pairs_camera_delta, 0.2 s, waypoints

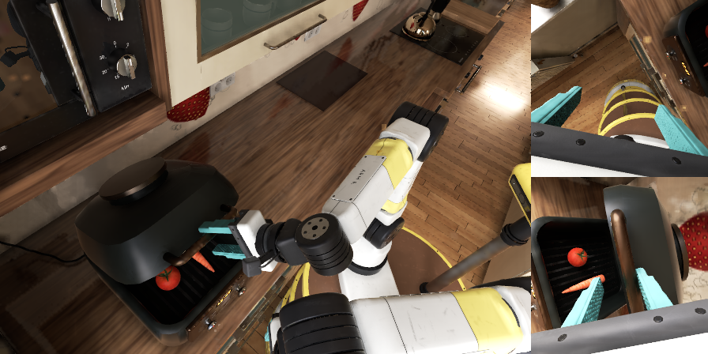R -109 128 678, -77 8 63, -40 -83 -38, 50. L 18 317 515, -14 61 78, -10 -79 60, 110. Camera 1005, 14 -61 -78

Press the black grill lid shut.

R: position x=+16 y=+42 z=+25 rotation rx=-0.8 ry=+1.0 rz=-1.0 grip=-1 | L: position x=+0 y=+0 z=+0 rotation rx=+0.0 ry=-0.1 rz=+0.0
